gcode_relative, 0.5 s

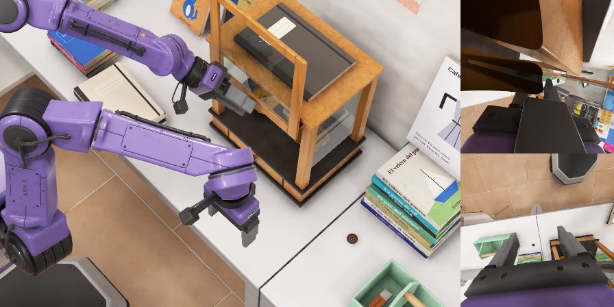R 354 -472 423, 0 0 -100, -2 100 0, 79. L 602 -250 322, 39 -75 -54, 1 -58 82, 32. Camera -64 -925 1725, 34 37 -86, 73 -69 -1

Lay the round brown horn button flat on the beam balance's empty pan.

T1 G91 G1 X62.6 Y-12.5 Z-75.2 A-5.9 B-5.7 C26.7 S52.0
T2 G91 G1 X-22.1 Y0.5 Z3.5 A-0.5 B-0.6 C0.0 S45.4
